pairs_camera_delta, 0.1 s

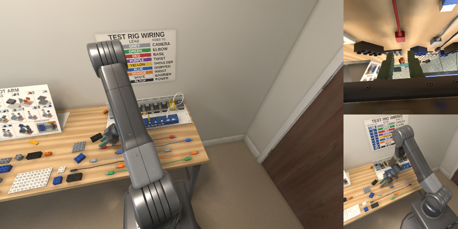R -392 159 852, -77 54 32, 18 68 -71, 25. Base. Head -12 44. Camera 755, 0 -72 -70

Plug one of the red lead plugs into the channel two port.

position x=+2 y=+14 z=+12 rotation rx=-0.1 ry=-0.3 rz=-0.3 | base forward=+0 left=+0 turn_left=+0.0 | head pan=+0.1 tilt=-0.1
